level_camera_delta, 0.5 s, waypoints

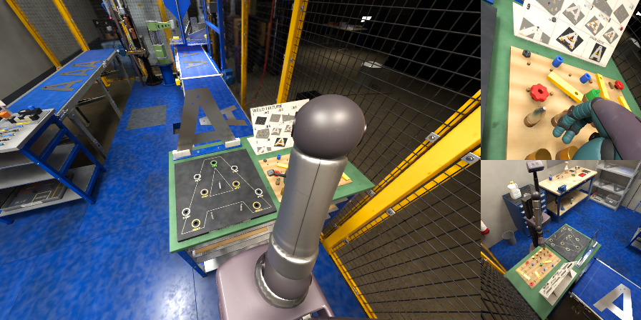R 229 666 462, 0 100 0, 29 0 96, 38, tips 15 21 124, 24 74 125, 6 74 125, -10 40 66, -21 39 60. Base. Camera 758, 0 72 69, 100 0 0

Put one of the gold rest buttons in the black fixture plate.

R501545500500500500501t500500500i500500500m500500500l500500500 B500500500
